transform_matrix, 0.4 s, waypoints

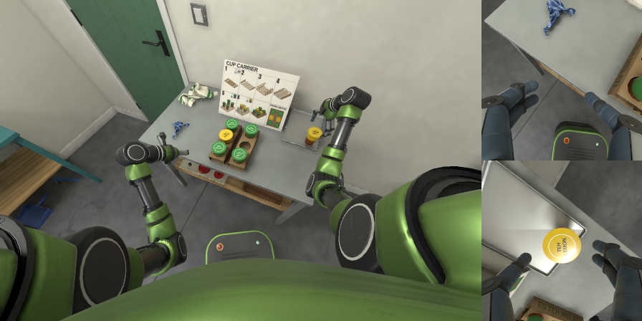R 612 -460 911, 0 1 -100, -98 -22 0, 93, tips 0 -56 145, 12 54 147, -12 54 147. L 527 251 900, 50 3 -87, 5 -100 0, 69, tips 0 44 144, 12 -43 145, -12 -42 145. Base. Head -6 60. Camera 100 -8 1536, 50 -5 -87, -10 -99 0
right matrix: 0.216 -0.976 0.000 0.612 -0.976 -0.216 0.008 -0.460 -0.007 -0.001 -1.000 0.911; gripper: 0.093; thumb: 0.000 -0.056 0.145; index: 0.012 0.054 0.147; middle: -0.012 0.054 0.147
left matrix: 0.865 0.049 0.499 0.527 0.040 -0.999 0.028 0.251 0.500 -0.004 -0.866 0.900; gripper: 0.069; thumb: 0.000 0.044 0.144; index: 0.012 -0.043 0.145; middle: -0.012 -0.042 0.145
base: 0.000 0.000 0.000
head: -0.104 1.046

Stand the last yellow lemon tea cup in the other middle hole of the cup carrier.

right matrix: 0.217 -0.976 0.001 0.612 -0.976 -0.217 0.004 -0.458 -0.004 -0.002 -1.000 0.860; gripper: 0.094; index: 0.012 0.055 0.147; middle: -0.012 0.055 0.147
left matrix: 0.866 0.049 0.498 0.527 0.041 -0.999 0.027 0.251 0.499 -0.003 -0.867 0.900; gripper: 0.070; index: 0.012 -0.042 0.145; middle: -0.012 -0.043 0.145
head: -0.106 1.044
